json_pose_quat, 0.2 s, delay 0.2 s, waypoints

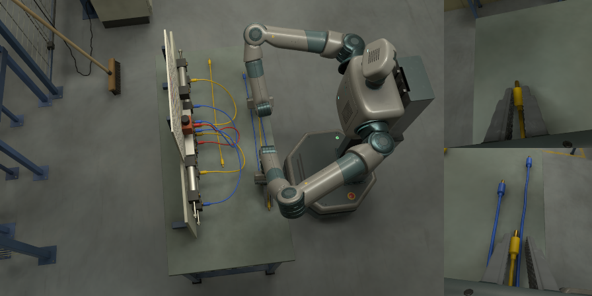R 478 -252 873, -1 -71 -71, -100 1 0, 25. L 504 335 867, 5 71 -70, 100 -6 0, 15. Base. Camera 706 783 2715, -1 -38 -93, -99 11 -4
{"right": {"position": [0.478, -0.252, 0.873], "rotation": [0.271, 0.650, -0.657, 0.270], "gripper": 0.025}, "left": {"position": [0.504, 0.335, 0.867], "rotation": [0.265, -0.673, -0.631, -0.281], "gripper": 0.015}, "base": [0.000, 0.000, 0.000]}

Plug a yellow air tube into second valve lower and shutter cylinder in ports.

{"right": {"position": [0.478, -0.252, 0.866], "rotation": [0.272, 0.649, -0.657, 0.269], "gripper": 0.000}, "left": {"position": [0.504, 0.336, 0.866], "rotation": [0.262, -0.674, -0.631, -0.280], "gripper": 0.000}, "base": [0.001, 0.000, 0.000]}
